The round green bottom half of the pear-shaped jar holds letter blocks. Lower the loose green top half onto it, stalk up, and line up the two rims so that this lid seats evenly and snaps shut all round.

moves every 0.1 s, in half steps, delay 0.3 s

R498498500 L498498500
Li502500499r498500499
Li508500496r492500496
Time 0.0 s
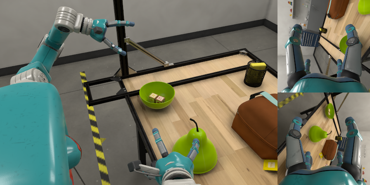C539 R515628342500554584588460525126t500427623i572500623m500572623r428500623e510661261 L485601455592538506492535407126t500573623i573500623m500427623r427500623e398627492

Li514500492r486500492
Li519500488r481500488
Li514500491r486500491
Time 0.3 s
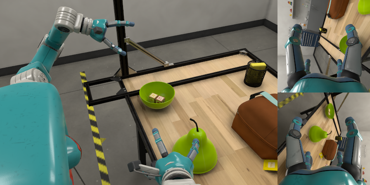C539 R515628342500554584588460525126t500427623i572500623m500572623r428500623e510661261 L484601455592538506492535407126t500573623i574500623m500427623r426500623e398627492

Li510500493r490500493
Li505500496r495500496
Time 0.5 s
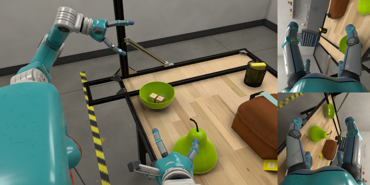C539 R515628342500554584588460525126t500427623i572500623m500572623r428500623e510661261 L484601455592538506492535407126t500573623i586500616m500427623r414500616e398627492

hold
Lt500499500m500501500
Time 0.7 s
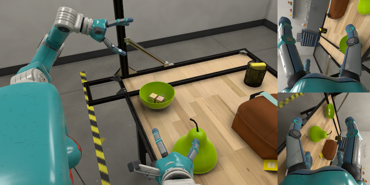C539 R515628342500554584588460525126t500427623i572500623m500572623r428500623e510661261 L484601455592538506492535407126t500573623i593500611m500427623r407500611e398627492

L506500491500500502500t500491500i501500499m500509500r499500499
L516508477497500506500t500488500m500512500
L527512464497500508500t500489500m500511500
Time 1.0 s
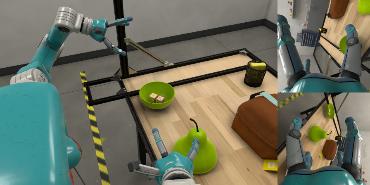C539 R515628342500554584588460525126t500427623i572500623m500572623r428500623e510661261 L484601455592538506492535407126t500573623i595500609m500427623r405500609e398627492

L532516459496500509500t500492500m500510500
L533518455494500509500t500494500m500504500e498398489
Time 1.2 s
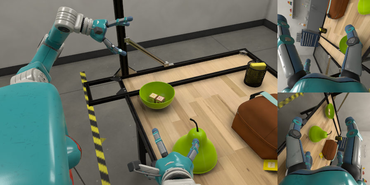C539 R515628342500554584588460525126t500427623i572500623m500572623r428500623e510661261 L486602454592540506492534406120t500567624i596500609m500433624r404500609e398624492

L530518459494500509500t500496500m500504500e508412489
L525516464494500509500t500503500i499500501m500506500r501500501e545466498
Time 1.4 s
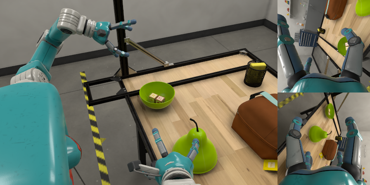C539 R515628342500554584588460525126t500427623i572500623m500572623r428500623e510661261 L489604450590543506491533406106t500560624i596500608m500440623r404500608e399616492

L526516466495500507500t500493501i496500503m500521499r504500503e578514506
L528518467494500509500t500499500i501500500m500501500r499500500e587524504
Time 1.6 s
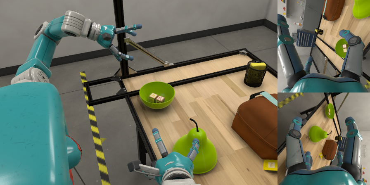C539 R515628342500554584588460525126t500427623i572500623m500572623r428500623e510661261 L492606446589545505490531405100t500557624i596500608m500443624r404500608e399610492

L530518459496500509500t500499499m500495500
L541524442494500513500
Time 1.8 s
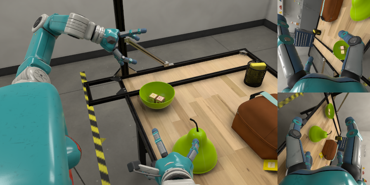C539 R514628342500554584588460525126t500427623i572500623m500572623r428500623e510661260 L495608441587549505489528405096t500557624i596500609m500447623r404500609e407607492

L553534430491500517500
L560540426492498519500
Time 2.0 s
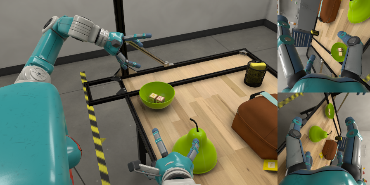C539 R515628342500554584588460525126t500427623i572500623m500572623r428500623e510661261 L498611438585552504488526404087t500553624i595500609m500453624r405500609e417609491

L558540425492498519500
L556540425491500517500
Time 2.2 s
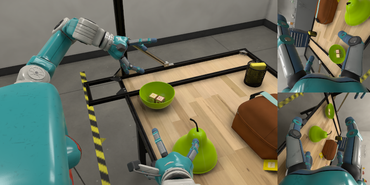C539 R514628342500554584588460525126t500427623i572500623m500572623r428500623e510661261 L503614431582557502487523403094t500554623i596500608m500447624r404500608e432612488

L558544429491500517500
L557546431491498517500
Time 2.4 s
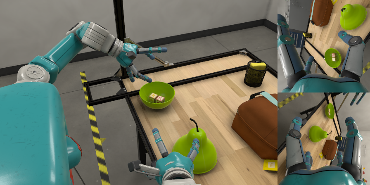C539 R515628342500554584588460525126t500427623i572500623m500572623r428500623e510661261 L508618425579561502486520403095t500555623i596500608m500446624r404500608e439613486

L557548431491498519500
L557550433491500519500
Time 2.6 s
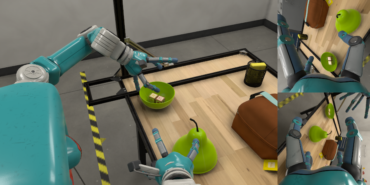C539 R515628342500554584588460525126t500427623i572500623m500572623r428500623e510661261 L514623417575566500485516402095t500555623i596500608m500446624r404500608e450615479

L553552441491500517500
L545548451492500513500
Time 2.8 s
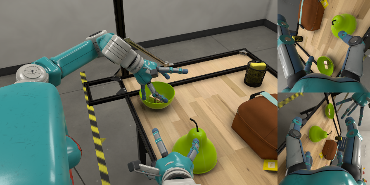C539 R515628342500554584588460525126t500427623i572500623m500572623r428500623e510661261 L520628409570571498485512402095t500555623i596500608m500446624r404500608e459617473

L535542464494500511500
L524534480494500509500
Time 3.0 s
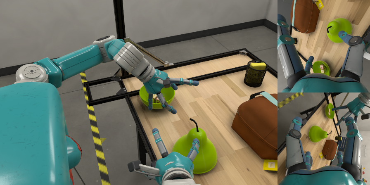C539 R515628342500554584588460525126t500427623i572500623m500572623r428500623e510661261 L528636400563577495485506401095t500555623i596500608m500446624r404500608e468621463

L514524488
L507514493498500502500
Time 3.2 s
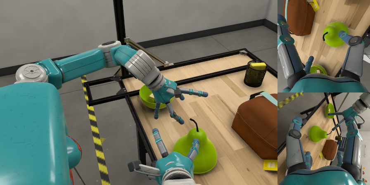C539 R515628342500554584588460525126t500427623i572500623m500572623r428500623e510661261 L532640396560579494485504401095t500555623i596500608m500446624r404500608e470622461

L505506497500500502500
hold
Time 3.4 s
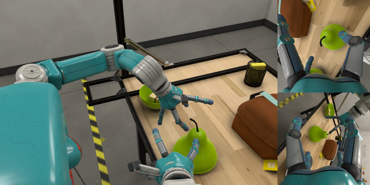C539 R515628342500554584588460525126t500427623i572500623m500572623r428500623e510661261 L535645394557582492485501401095t500555623i596500608m500446624r404500608e472625458

L498498500
hold
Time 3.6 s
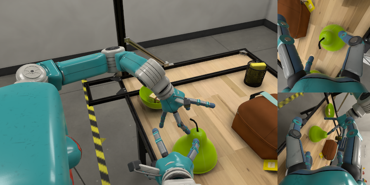C539 R515628342500554584588460525126t500427623i572500623m500572623r428500623e510661261 L536647393556582491485500401095t500555623i596500608m500446624r404500608e472626457

hold
hold
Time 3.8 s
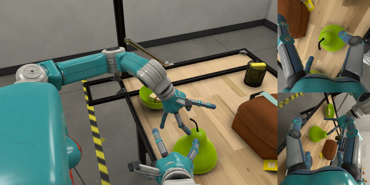C539 R515628342500554584588460525126t500427623i572500623m500572623r428500623e510661261 L536647393556583492485500401095t500555623i596500608m500446624r404500608e472626457

hold
hold
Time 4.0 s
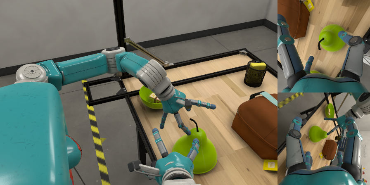C539 R515628342500554584588460525126t500427623i572500623m500572623r428500623e510661261 L536647393556582492485500401095t500555623i596500608m500446624r404500608e472626457

L498492500
hold
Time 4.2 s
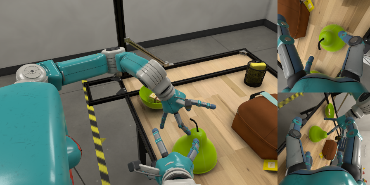C539 R515628342500554584588460525126t500427623i572500623m500572623r428500623e510661261 L536647393556582492485500401095t500555623i596500608m500446624r404500608e472626457

hold
hold
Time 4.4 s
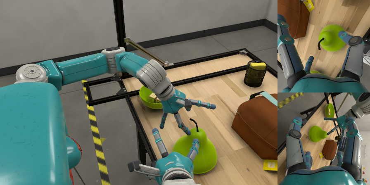C539 R515628342500554584588460525126t500427623i572500623m500572623r428500623e510661261 L536647393556582492485500401095t500555623i596500608m500446624r404500608e472626457

L503502496500494500500
L509508494500490500500
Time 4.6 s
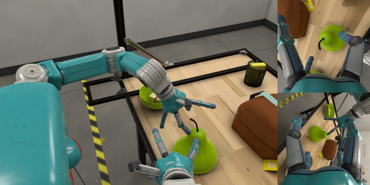C539 R515628342500554584588460525126t500427623i572500623m500572623r428500623e510661261 L536647393556582492485500401095t500555623i596500608m500446624r404500608e472625457

L518522493500488500500
L521534494500490500500t500494500m500503500
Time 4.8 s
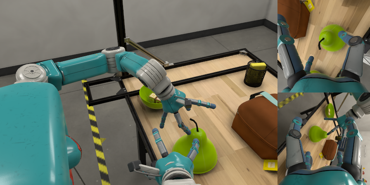C539 R515628342500554584588460525126t500427623i572500623m500572623r428500623e510661261 L536647393556582492485500401095t500555623i596500608m500446624r404500608e472625457

L521546496500494500500m500504500
L521552498t500495500
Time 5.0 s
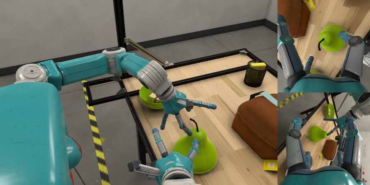C539 R515628342500554584588460525126t500427623i572500623m500572623r428500623e510661261 L538648392556583494489500401095t500555623i596500608m500446624r404500608e473626455

L518550499m500504500
L514542499m500504500
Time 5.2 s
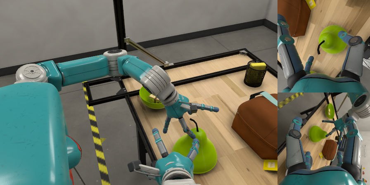C539 R515628342500554584588460525126t500427623i572500623m500572623r428500623e510661261 L540653392556583496493500400091t500552623i596500608m500447624r404500608e474629453

L511532498t500499500m500504500
L506522499t500498500m500504500
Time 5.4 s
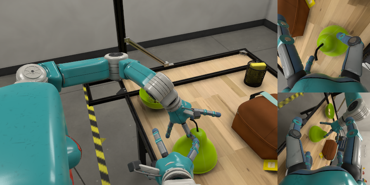C539 R515628342500554584588460525126t500427623i572500623m500572623r428500623e510661261 L543659392556583496493500400086t500549623i596500608m500450624r404500608e474632452

L502510498t500497500
Lt500495500i499500501m500509499r501500501
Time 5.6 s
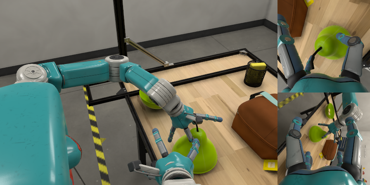C539 R515628342500554584588460525126t500427623i572500623m500572623r428500623e510661261 L544663392556583496493500400083t500548623i596500608m500451623r404500608e474633452

Lt500498500i500500501m500501500r500500501
L498496500t500493500i498500502m500509499r502500502
